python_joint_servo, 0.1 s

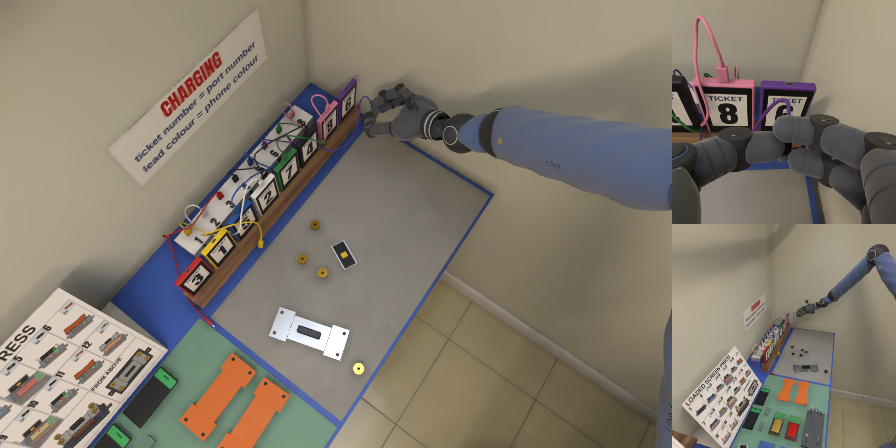R joints 6 131 -93 95 27 -13 -127, 211 -1207 1007, 45 -71 -54, -81 -59 10, 0, tips 0 -11 157, 15 1 157, -15 14 163. Torso joints 596. Base. Camera 427 -610 1880, -8 -35 -94, -98 19 1
arm.servo_j([0.099, 2.293, -1.617, 1.660, 0.468, -0.234, -2.209])
arm.gripper.move(0.000)
arm.move_thumb(0.000, -0.011, 0.157)
arm.move_index(0.015, 0.001, 0.157)
arm.move_middle(-0.015, 0.014, 0.163)
torso.move(0.596)
base.move(0.000, 0.000, 0.000)

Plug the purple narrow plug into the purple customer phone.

arm.servo_j([0.017, 2.320, -1.600, 1.654, 0.414, 0.021, -2.173])
arm.move_thumb(0.000, -0.006, 0.154)
arm.move_index(0.015, 0.000, 0.156)
arm.move_middle(-0.015, 0.003, 0.156)
